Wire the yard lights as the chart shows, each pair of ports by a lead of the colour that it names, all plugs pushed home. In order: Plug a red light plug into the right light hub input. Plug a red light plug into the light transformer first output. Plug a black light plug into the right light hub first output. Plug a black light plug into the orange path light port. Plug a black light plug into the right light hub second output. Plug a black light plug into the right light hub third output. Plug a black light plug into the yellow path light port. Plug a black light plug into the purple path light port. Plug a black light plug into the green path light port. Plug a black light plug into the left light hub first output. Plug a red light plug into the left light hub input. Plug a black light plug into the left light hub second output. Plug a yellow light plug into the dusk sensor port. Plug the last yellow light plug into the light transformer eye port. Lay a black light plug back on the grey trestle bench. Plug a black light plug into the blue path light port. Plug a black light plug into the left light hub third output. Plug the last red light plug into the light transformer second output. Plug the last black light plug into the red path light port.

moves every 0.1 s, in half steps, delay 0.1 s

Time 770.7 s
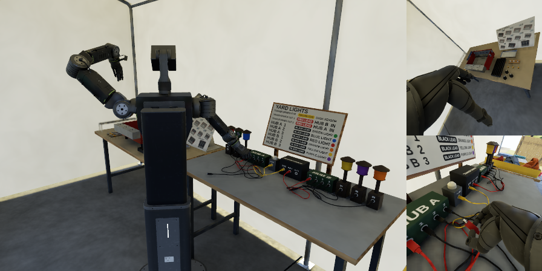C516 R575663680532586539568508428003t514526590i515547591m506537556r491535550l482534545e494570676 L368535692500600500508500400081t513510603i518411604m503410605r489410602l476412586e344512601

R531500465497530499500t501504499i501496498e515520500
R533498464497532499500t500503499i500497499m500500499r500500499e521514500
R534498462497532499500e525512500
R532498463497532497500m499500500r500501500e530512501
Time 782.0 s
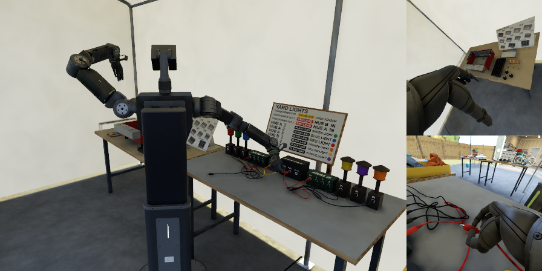C516 R622668627550582473453499412002t514526591i516546592m506537555r491535549l482534545e547594657 L368535692500600500508500400081t513510603i518411604m503410605r489410602l476412586e344512601

R508500487
R508498487
R508498485
R506498486
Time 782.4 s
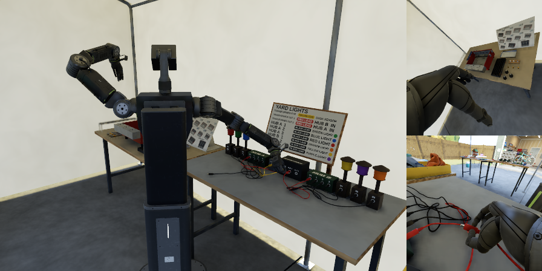C516 R624668625550582473453499412002t514526591i516546592m506537555r491535549l482534545e549594656 L368535692500600500508500400081t513510603i518411604m503410605r489410602l476412586e344512601

R507498487
R508498487
R508498487
R508498487
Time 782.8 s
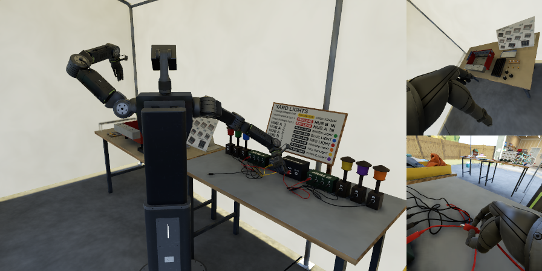C516 R625668623550582473453499412002t514526591i516546592m506537555r491535549l482534545e550595655 L368535692500600500508500400081t513510603i518411604m503410605r489410602l476412586e344512601

R507498487
R507498487
R506498486
R508498485
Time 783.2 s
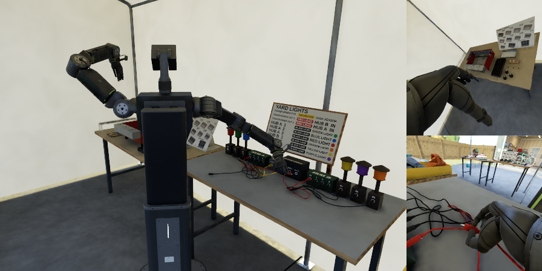C516 R627668621550582473453499412002t514526591i516546592m506537555r491535549l482534545e551595653 L368535692500600500508500400081t513510603i518411604m503410605r489410602l476412586e344512601

R508498485
R510498486
R508498487t501505497i500497498
R508500487
